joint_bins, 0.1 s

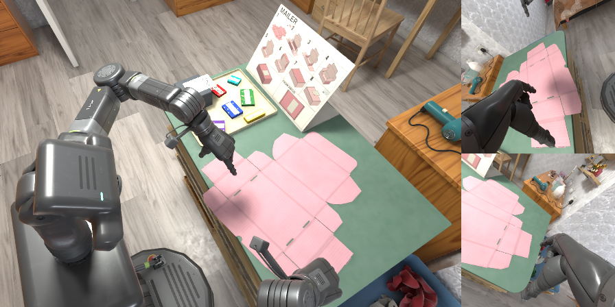R joints 82 61 -41 133 69 -103 59, 440 -245 195, 0 0 -100, 100 0 0, 72, tips 15 -12 123, 15 105 124, 6 44 74, -10 40 66, -21 39 59. L joints 94 59 -69 126 90 -72 7, 428 151 136, -1 8 -100, -51 86 8, 72, tips 15 12 123, 15 -105 124, 6 -44 75, -10 -40 66, -21 -39 60. Torso joints 155. Base. Camera 241 -258 876, 27 48 -84, 87 -49 0

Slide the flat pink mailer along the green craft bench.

128 128 128 128 128 128 128 191 128 128 128 128 128 128 128 128 128 128 128 128 128 128 128 126 136 120 132 136 144 109 190 128 128 128 128 128 128 128 128 128 128 128 128 128 128 128 128 128 128 128
